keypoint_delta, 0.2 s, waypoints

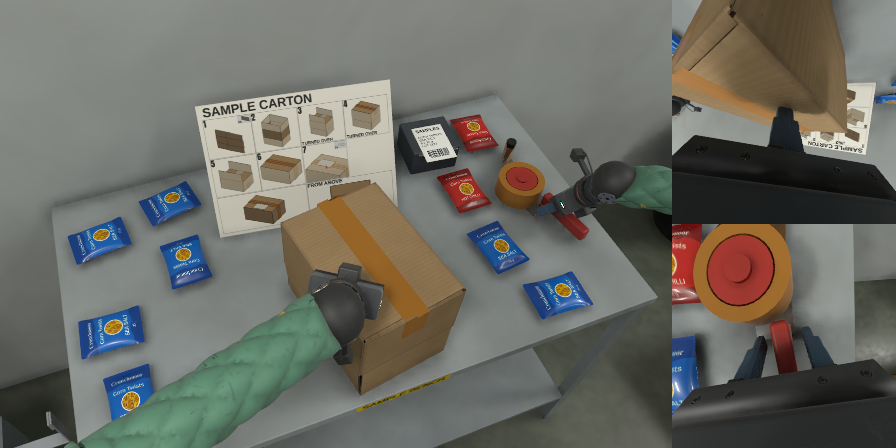R 522 1088 882, -26 87 41, 86 2 52, 50. L 43 862 534, 18 70 70, -97 -1 25, 0. Base. Camera 1110, 1 80 60, 100 -2 0

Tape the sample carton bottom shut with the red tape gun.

R505484492500499500500499500 L499496500495500501504500498 B500500500
